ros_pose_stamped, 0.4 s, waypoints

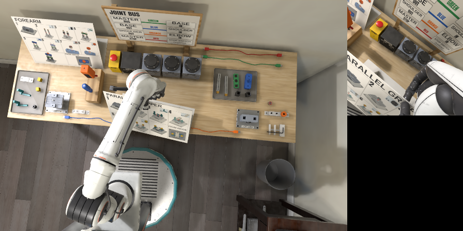R 515 -144 1127, -51 1 -86, 86 -11 -50, 0, tips 25 58 154, 26 77 157, 9 62 90, -14 58 81, -31 58 73. Base. Camera 319 -272 2205, 14 1 -99, 5 -100 0
pose: {position: {x: 0.5149, y: -0.1442, z: 1.1266}, orientation: {x: -0.719, y: -0.643, z: 0.191, w: 0.179}}
gripper: {position: 0.0000}
thumb: {thumb_x: 0.0248, thumb_y: 0.0579, thumb_z: 0.1541}
index: {index_x: 0.0262, index_y: 0.0768, index_z: 0.1565}
middle: {middle_x: 0.0093, middle_y: 0.0623, middle_z: 0.0904}
ring: {ring_x: -0.0136, ring_y: 0.0582, ring_z: 0.0812}
little: {little_x: -0.0307, little_y: 0.0583, little_z: 0.0732}
base: {forward: 0.0000, left: 0.0000, turn_left: 0.000}

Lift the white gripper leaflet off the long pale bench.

pose: {position: {x: 0.4447, y: -0.0598, z: 1.1425}, orientation: {x: -0.672, y: -0.690, z: 0.210, w: 0.169}}
thumb: {thumb_x: 0.0277, thumb_y: 0.0789, thumb_z: 0.1417}
index: {index_x: 0.0313, index_y: 0.0558, index_z: 0.1432}
middle: {middle_x: 0.0093, middle_y: 0.0642, middle_z: 0.0890}
ring: {ring_x: -0.0144, ring_y: 0.0605, ring_z: 0.0795}
little: {little_x: -0.0309, little_y: 0.0597, little_z: 0.0717}
base: {forward: 0.0000, left: 0.0001, turn_left: 0.000}
